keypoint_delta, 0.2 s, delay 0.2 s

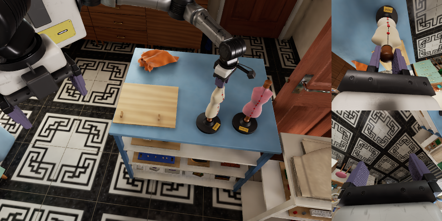R -197 300 231, 0 100 0, 73 0 68, 94. L 247 684 635, 0 100 0, -66 0 -75, 28. Base. Camera 1029, 1 82 58, 100 -1 0

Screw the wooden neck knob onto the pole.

R500500500 L500502500488500492512500508 B500500500
